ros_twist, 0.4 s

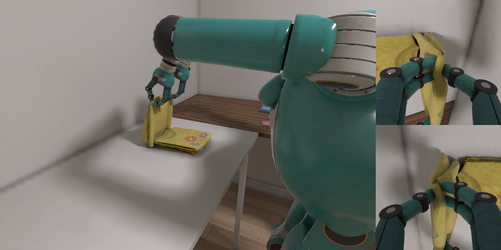R 614 -148 982, 44 3 -90, -90 -7 -44, 4, tips 0 -10 144, 12 11 145, -12 11 145. L 603 -12 981, 44 3 -90, 90 7 44, 2, tips 0 10 144, 12 -10 144, -12 -9 145. Base. Camera 67 694 1229, 44 -82 -37, -88 -48 -1

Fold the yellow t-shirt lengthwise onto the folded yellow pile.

right_twist: {linear: {x: -0.015, y: -0.003, z: -0.003}, angular: {x: 0.00, y: 0.00, z: 0.00}}
right_gripper: {position: 0.000}
right_thumb: {thumb_x: 0.000, thumb_y: 0.000, thumb_z: 0.000}
right_index: {index_x: 0.000, index_y: 0.000, index_z: 0.000}
right_middle: {middle_x: 0.000, middle_y: 0.000, middle_z: 0.000}
left_twist: {linear: {x: -0.018, y: -0.003, z: -0.001}, angular: {x: 0.00, y: 0.00, z: 0.00}}
left_gripper: {position: 0.000}
left_thumb: {thumb_x: 0.000, thumb_y: 0.000, thumb_z: 0.000}
left_index: {index_x: 0.000, index_y: 0.000, index_z: 0.000}
left_middle: {middle_x: 0.000, middle_y: 0.000, middle_z: 0.000}
cmd_vel: {linear: {x: 0.000, y: 0.000}, angular: {z: 0.000}}
